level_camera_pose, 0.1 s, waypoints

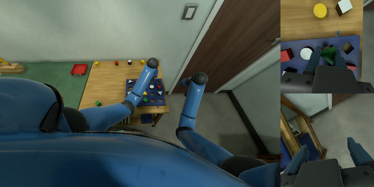R 349 606 416, 11 90 42, 97 0 -26, 94. L 92 626 512, 7 96 29, 97 0 -23, 33. Base. Camera 1486, 0 87 50, 100 0 0
R587652354511590542597500474094 L523657378507596529597500477033 B500500500

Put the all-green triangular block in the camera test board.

R587651354 L523662378507595529598500478000
